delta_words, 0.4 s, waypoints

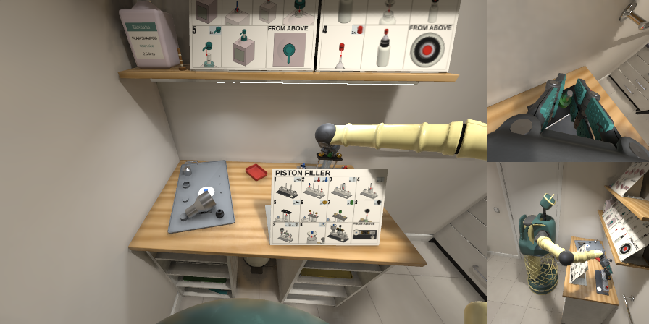R 458 461 703, 54 66 52, 69 1 -73, 20. Base. Camera 642, 0 61 79, 100 0 0

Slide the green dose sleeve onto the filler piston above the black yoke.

R right 1 down 1 near 1 open 14 B500500500
